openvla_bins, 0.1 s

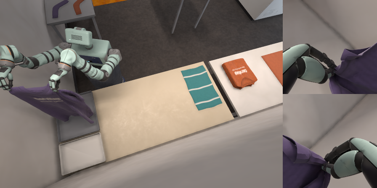R -723 -31 738, -1 91 42, 2 42 -91, 0, tips 15 38 103, 20 48 106, 5 44 104. L -469 -23 742, -21 88 43, 18 -40 90, 0, tips 11 -43 101, 19 -47 105, 1 -45 104. Base. Camera 1430, 3 -34 -94

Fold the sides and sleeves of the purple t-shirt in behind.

133 125 128 128 129 130 0 128 128 128 128 128 128 128 128 128 132 131 127 128 129 130 0 128 128 128 128 128 128 128 128 128 128 128 128
